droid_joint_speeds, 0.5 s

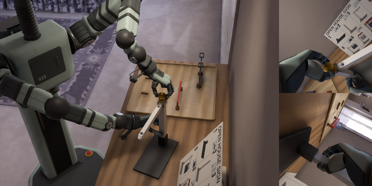R joints 81 -21 40 62 -19 24 -142, 502 278 835, 84 34 -42, -37 93 0, 19, tips 12 23 105, 20 54 106, 4 54 106, -9 36 47. L joints 141 34 44 113 72 3 15, 508 277 1043, 0 -1 -100, -80 -60 1, 27, tips 13 -19 105, 20 -58 105, 5 -58 105, -8 -34 55. Torso joints 737. Base. Camera 1237 -424 1918, -59 48 -65, 66 75 -5

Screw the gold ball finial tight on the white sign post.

[0.00, 0.00, 0.00, 0.00, 0.00, 0.00, 0.00, 0.95, 0.000, 0.000, 0.000, 0.000, 0.000, 0.000, 0.000, 0.000, 0.000, 0.000, 0.000, 0.000, 0.16, 0.57, -0.11, 0.10, -0.59, 0.02, -1.50, 0.86, 0.001, -0.006, -0.001, -0.002, 0.006, -0.001, 0.000, 0.004, -0.001, 0.000, 0.000, -0.005, 0.000, 0.000, 0.000, 0.000]
